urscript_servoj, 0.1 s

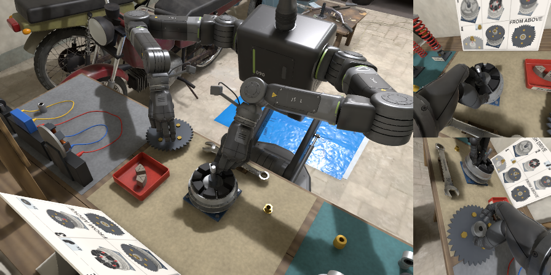R joints 107 61 -89 121 83 -58 19, 479 -165 45, 0 0 -100, 71 70 0, 49, tips 15 15 124, 23 81 125, 6 77 125, -10 41 65, -22 39 59. L joints 119 32 -100 119 59 -84 130, 534 59 82, 21 -34 -92, -85 -53 0, 10, tips 15 -29 124, 15 -64 125, 7 -45 63, -10 -42 56, -22 -41 51. Torso joints 147. Base. Camera 976 347 713, -57 -42 -70, -59 81 0
servoj([1.8606, 1.0667, -1.5485, 2.1180, 1.4488, -1.0091, 0.3256]) # right
rq_move(126) # right
set_thumb([0.015, 0.015, 0.124]) # right
set_index([0.023, 0.081, 0.125]) # right
set_middle([0.006, 0.077, 0.125]) # right
set_ring([-0.010, 0.041, 0.065]) # right
set_little([-0.022, 0.039, 0.059]) # right
servoj([2.0813, 0.5609, -1.7389, 2.0783, 1.0259, -1.4623, 2.2718]) # left
rq_move(227) # left
set_thumb([0.015, -0.029, 0.124]) # left
set_index([0.015, -0.064, 0.125]) # left
set_middle([0.007, -0.045, 0.063]) # left
set_ring([-0.010, -0.042, 0.056]) # left
set_little([-0.022, -0.041, 0.051]) # left
set_torso([0.147])
set_base([0.000, 0.000, 0.0000])

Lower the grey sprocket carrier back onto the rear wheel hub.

servoj([1.8600, 1.0842, -1.5463, 2.1358, 1.4491, -1.0104, 0.3258]) # right
rq_move(209) # right
set_thumb([0.017, 0.041, 0.119]) # right
set_index([0.022, 0.069, 0.124]) # right
set_middle([0.005, 0.066, 0.123]) # right
set_ring([-0.010, 0.041, 0.062]) # right
set_little([-0.021, 0.039, 0.056]) # right
servoj([2.0801, 0.5620, -1.7397, 2.0796, 1.0251, -1.4623, 2.2721]) # left
rq_move(229) # left
set_thumb([0.015, -0.028, 0.124]) # left
set_index([0.015, -0.065, 0.125]) # left
set_ring([-0.010, -0.041, 0.056]) # left
set_little([-0.021, -0.041, 0.051]) # left
